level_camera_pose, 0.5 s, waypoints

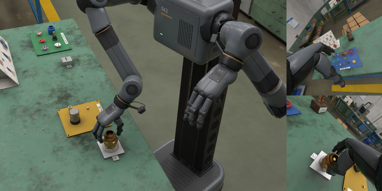R -108 1032 1031, -1 100 1, -90 0 -44, 58, tips 17 8 124, 27 84 125, 6 83 125, -13 41 61. L 184 677 786, 0 100 0, 73 0 68, 96, tips 17 13 122, 29 -106 123, 6 -107 125, -18 -107 121. Base. Camera 1106, 1 63 78, 100 -2 0
R473758508499600501410500456058t500500500i500500500m500500500r500500500 L546669447500600500573500568096t500500500i500500500m500500500r500500500 B500500500

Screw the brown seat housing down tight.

R473758508500600500498500400060i500501500m500502500r500500505
